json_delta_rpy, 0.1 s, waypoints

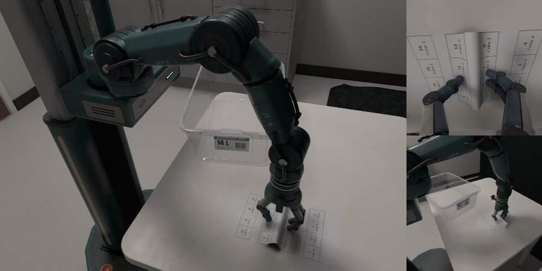R 528 -119 753, 1 0 -100, 100 0 1, 36, tips 0 -25 121, 10 25 122, -10 25 122. Camera 556 -565 1366, -33 71 -63, 93 37 -7

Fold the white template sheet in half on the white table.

{"arm": {"position": {"x": 0.0, "y": 0.0, "z": -2.0}, "grip": 0.31, "thumb": {"thumb_x": 0.0, "thumb_y": 1.0, "thumb_z": 0.9}, "index": {"index_x": 0.0, "index_y": -2.4, "index_z": 1.1}, "middle": {"middle_x": 0.0, "middle_y": -2.4, "middle_z": 1.0}}}
